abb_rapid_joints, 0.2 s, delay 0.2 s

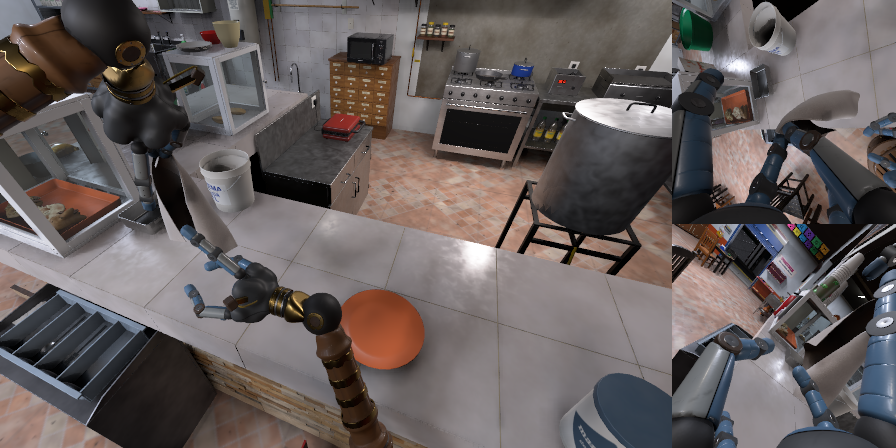R joints 95 30 -70 134 94 -58 57, 599 -271 251, 67 74 1, 74 -67 0, 45, tips 0 -32 179, 146 0 158, 0 32 179, -144 0 160. L joints -20 118 -84 52 -111 105 -42, 738 -266 499, 60 11 -79, -18 -94 -28, 0, tips 0 10 183, 115 0 177, -2 -5 182, -116 0 177. Torso joints 435. Camera 88 -375 771, 70 -30 -65, -40 -92 -1
T_ROB_R: MoveAbsJ [95.0,30.5,-69.8,133.9,94.5,-58.4,57.2], vmax, fine, tool0;
T_ROB_R: g_MoveTo 45.1;
T_ROB_R: Set_thumb [0.0,-32.3,179.0];
T_ROB_R: Set_index [145.8,0.0,157.8];
T_ROB_R: Set_middle [-0.1,32.4,178.6];
T_ROB_R: Set_ring [-143.7,0.0,159.7];
T_ROB_L: MoveAbsJ [-19.9,117.5,-83.7,51.9,-110.7,105.0,-41.8], vmax, fine, tool0;
T_ROB_L: g_MoveTo 0.0;
T_ROB_L: Set_thumb [0.0,10.4,183.2];
T_ROB_L: Set_index [115.2,0.0,177.4];
T_ROB_L: Set_middle [-2.1,-5.0,181.6];
T_ROB_L: Set_ring [-115.7,0.0,177.4];
Set_torso [434.7];

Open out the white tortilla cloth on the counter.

T_ROB_R: MoveAbsJ [93.4,18.3,-73.2,139.9,72.3,-56.7,64.6], vmax, fine, tool0;
T_ROB_R: g_MoveTo 45.2;
T_ROB_R: Set_thumb [0.0,-32.4,179.1];
T_ROB_R: Set_index [146.0,0.0,157.7];
T_ROB_R: Set_middle [-0.1,32.0,178.3];
T_ROB_R: Set_ring [-146.7,0.0,156.8];
T_ROB_L: MoveAbsJ [-23.5,117.9,-86.4,44.9,-112.4,108.2,-38.7], vmax, fine, tool0;
T_ROB_L: g_MoveTo 0.2;
T_ROB_L: Set_thumb [0.0,-10.7,171.5];
T_ROB_L: Set_middle [0.2,17.7,168.7];
